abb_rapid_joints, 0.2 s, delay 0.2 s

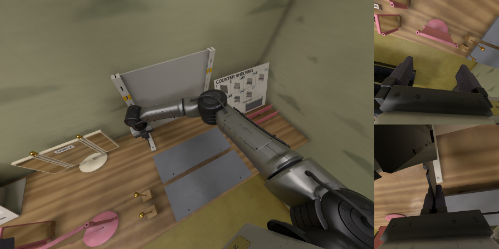R joints 79 13 -98 69 -97 77 -114, 599 -35 130, 0 0 -100, -14 -99 0, 3. L joints -12 121 20 131 117 -76 46, 350 341 409, 0 0 -100, 0 -100 0, 94. Torso joints 381. Head -35 58. Camera 216 -39 736, 43 -30 -85, -57 -82 0
T_ROB_R: MoveAbsJ [78.8,12.5,-97.8,68.7,-96.7,76.5,-114.3], vmax, fine, tool0;
T_ROB_R: g_MoveTo 2.6;
T_ROB_L: MoveAbsJ [-11.6,120.7,20.3,130.9,117.4,-75.6,46.0], vmax, fine, tool0;
T_ROB_L: g_MoveTo 94.0;
Set_torso [380.9];
Set_head [-34.9,58.0];

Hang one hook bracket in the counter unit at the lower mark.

T_ROB_R: MoveAbsJ [78.8,12.2,-97.7,67.6,-96.6,76.5,-115.1], vmax, fine, tool0;
T_ROB_R: g_MoveTo 0.1;
Set_head [-34.8,58.0];
